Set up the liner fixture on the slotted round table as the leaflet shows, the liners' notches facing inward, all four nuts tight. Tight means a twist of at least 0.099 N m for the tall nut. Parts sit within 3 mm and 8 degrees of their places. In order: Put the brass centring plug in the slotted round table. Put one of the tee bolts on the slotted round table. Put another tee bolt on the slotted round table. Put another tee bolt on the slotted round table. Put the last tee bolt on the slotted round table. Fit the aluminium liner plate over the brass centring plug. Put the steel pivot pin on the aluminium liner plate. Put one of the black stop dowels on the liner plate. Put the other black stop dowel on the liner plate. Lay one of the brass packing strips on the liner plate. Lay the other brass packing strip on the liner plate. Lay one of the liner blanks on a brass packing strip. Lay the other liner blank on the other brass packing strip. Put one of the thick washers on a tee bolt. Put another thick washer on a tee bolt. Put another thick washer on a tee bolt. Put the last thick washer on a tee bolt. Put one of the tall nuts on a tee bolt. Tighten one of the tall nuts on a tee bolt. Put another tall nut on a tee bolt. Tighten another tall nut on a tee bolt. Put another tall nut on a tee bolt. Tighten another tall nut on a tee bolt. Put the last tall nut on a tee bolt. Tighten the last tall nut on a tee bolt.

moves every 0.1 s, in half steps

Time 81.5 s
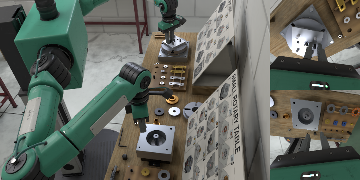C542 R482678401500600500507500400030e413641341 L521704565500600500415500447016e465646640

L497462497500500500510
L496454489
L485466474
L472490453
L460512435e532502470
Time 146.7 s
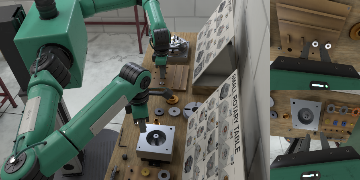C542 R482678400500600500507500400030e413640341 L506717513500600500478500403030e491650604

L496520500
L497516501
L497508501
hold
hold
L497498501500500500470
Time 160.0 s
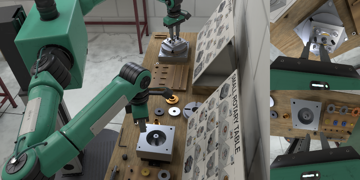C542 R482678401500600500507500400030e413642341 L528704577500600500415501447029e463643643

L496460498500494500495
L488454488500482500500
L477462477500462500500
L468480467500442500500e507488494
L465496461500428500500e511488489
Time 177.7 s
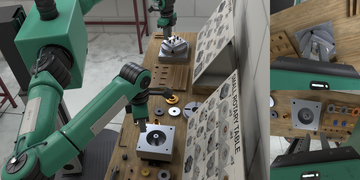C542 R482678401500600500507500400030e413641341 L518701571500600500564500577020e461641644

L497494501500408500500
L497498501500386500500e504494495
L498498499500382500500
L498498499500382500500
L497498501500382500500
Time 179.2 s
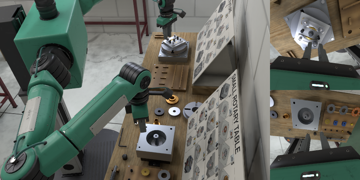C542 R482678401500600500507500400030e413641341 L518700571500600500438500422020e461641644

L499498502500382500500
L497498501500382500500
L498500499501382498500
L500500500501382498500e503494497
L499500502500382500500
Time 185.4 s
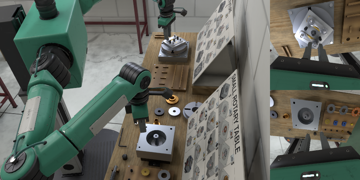C542 R482678401500600500507500400030e413641341 L518700571500600500456500410020e461640644

L499498502500382500500
L499498502500382500500
L497500501500382500500e500496500
L498500499501382498500
L498498499501382498500
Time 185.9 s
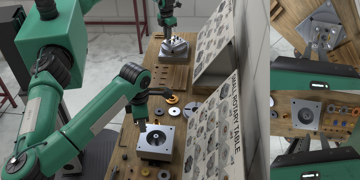C542 R482678401500600500507500400030e413642341 L518700571500600500560500420020e461639644

L497498501500384500500
L497500503500392500500e503500497
L499504502500432500500
L499510502500474500480
L497510501
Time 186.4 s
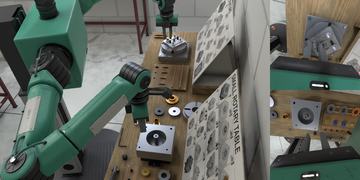C542 R482678401500600500507500400030e413641341 L518701571500600500598500482019e461640644

hold
hold
hold
hold
L497502501500550500500
L498500499500598500500e500496500
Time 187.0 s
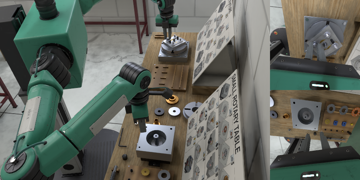C542 R482678401500600500507500400030e413641341 L518702571500600501591500459012e461640644

L497500501499618502500
L497500501499620502500
L497500501500618500500
L497502501500618500500e503500499
L497500501500618500500
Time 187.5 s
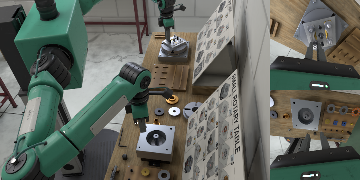C542 R482678401500600500507500400030e413641341 L518702571500600500506500400012e461640644

L497500501500618500500
L497500501500618500500e500500500
L499500502500616500500
L498500504500618500500
L498500504500618500500e503498497
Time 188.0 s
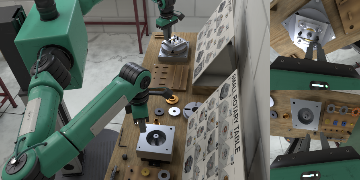C542 R482678401500600500507500400030e413642341 L518702571499600500414499449012e461640644

L499500502500618500500
L499500502501618498500
L499500502498616499500
Re504502500 L499502502500616500500e501498498
L500502500500618500500
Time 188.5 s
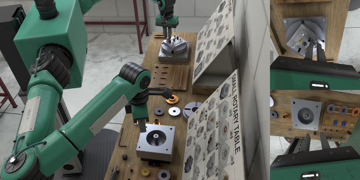C542 R482678401500600500507500400030e413641341 L518702571499600500415499553012e461640644

L500502500500618500500
L499502502498618499500
L499502502498616499500e501496498
L499502502499616497500
L500502500501618498500
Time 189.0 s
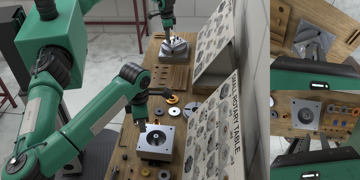C542 R482678401500600500507500400030e413642341 L518702571500600500507500600012e461640644

L500500500500618500500
L499500502500610500500
L499500502498570499500
L499500502501526498500
L500500500501504498500
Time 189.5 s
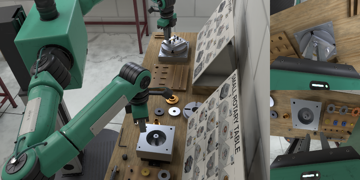C542 R482678401500600500507500400030e413642341 L518702571500600500565500576012e461641644

Le503494497
hold
hold
L497492501500500500514
L497486501500492500508
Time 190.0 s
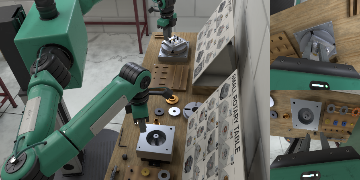C542 R482678401500600500507500400030e413641341 L518701571499600500565500576026e461640644

L499488502501452498500
L499494502501408498500
L497498501498386499500e500500500
L498498499498382499500
L498498499500382500500
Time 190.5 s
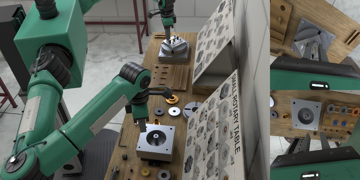C542 R482678401500600500507500400030e413641341 L518700571500600500493500600020e461639644

L496500500500382500500e504498495
L496498500500382500500
L497496501500382500500
L497498501500382500500e500496500
L499498502500382500500
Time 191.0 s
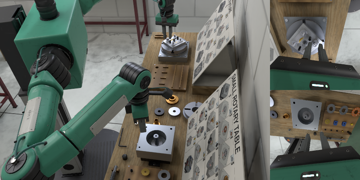C542 R482678401500600500507500400030e413641341 L518700571499600500404499529020e461639644

L499498502501382498500
L497498501501382498500
L497500501500384500500e499496502
L497500501498384499500
L497500501500382500500
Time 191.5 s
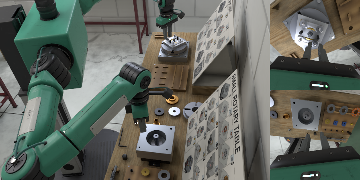C542 R482678401500600500507500400030e413641341 L518700571500600500430500429020e461638644

L497500501500382500500
L499498502500382500500e503500497
L497498501500382500500
L498498499501382498500e504492495
L498500499500384500500
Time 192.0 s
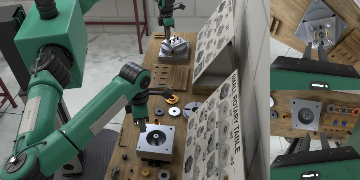C542 R482678401500600500507500400030e413641341 L518700571500600500520500402020e461638644

L500496500500382500500
L499496502500382500500
L497500501500382500500
L497502501500390500500e503496497
L497506503500432500500
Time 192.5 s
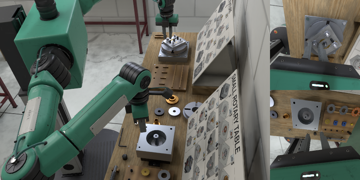C542 R482678401500600500507500400030e413641341 L518700571500600500597500477020e461638644

L497510503500474500480
L497510501
hold
hold
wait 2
L499504502500550500500
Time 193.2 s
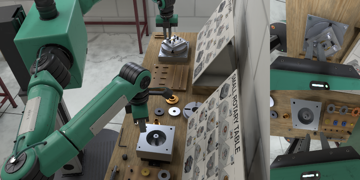C542 R482678401500600500507500400030e413641341 L518702571500600500598500482012e461639644

L499504502500598500500
L499504502500618500500
L499504502498618499500e500502500
L499504502498620499500
L499504502501620498500
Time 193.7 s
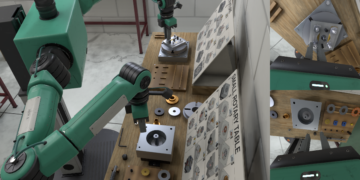C542 R482678401500600500507500400030e413641341 L518702571500600500539500408012e461639644

L500504500501620498500e503502497
L500504500500620500500
L497504501498620499500
L497504501498620499500e501500498
L497504501500620500500
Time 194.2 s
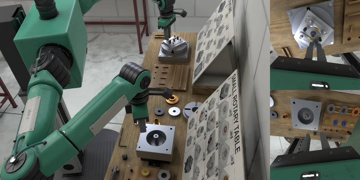C542 R482678401500600500507500400030e413641341 L518702571500600500436500424012e461639644

L497504501500618500500
L497504501500620500500
L497504501500620500500e504498495
L497504501500620500500
L499504502500620500500
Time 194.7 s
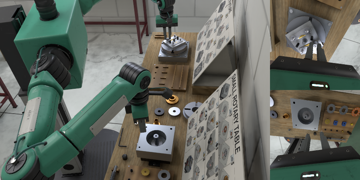C542 R482678401500600500507500400030e413641341 L518702571500600500402500521012e461639644

L499504502500620500500
L499504502500620500500e503500497
L499504502500620500500
L499504502500620500500
L499504502500620500500
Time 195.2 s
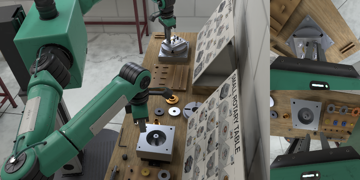C542 R482678401500600500507500400030e413641341 L518702571500600500474500597012e461640644

L499504502500620500500e504496495
L497504501500618500500
L497504501501612498500
L497504501500572500500
L499504502500528500500
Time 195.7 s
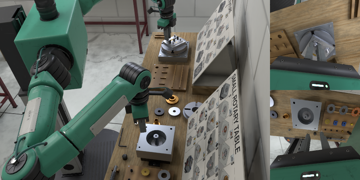C542 R482678401500600500507500400030e413642341 L518702571500600500563500578012e461640644

hold
hold
L497496503500500500514
L497488503500492500508
L498488504501454498500
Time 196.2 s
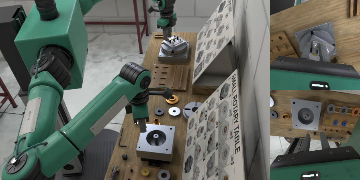C542 R482678401500600500507500400030e413642341 L518701571499600500563500577020e461639644

L497492501501410498500e500492500
L497498501500386500500e503496497
L498498499500382500500
L500500500500384500500
L500500500498382499500e500496500
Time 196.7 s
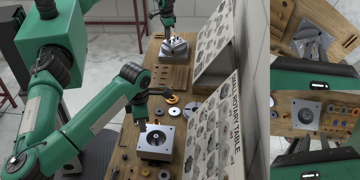C542 R482678401500600500507500400030e413641341 L518700571500600501472499596020e461639644

L500498500498382499500
L497496501500382500500
L496498500500382500500
L497498501500382500500
L497498501500384500500e500494500
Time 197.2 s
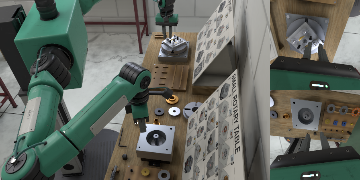C542 R482678401500600500507500400030e413641341 L518700571500600500404500529020e461639644

L497500501500384500500
L497498501500382500500
L497498501500382500500
L497498501500382500500e503498497
L497498501500384500500
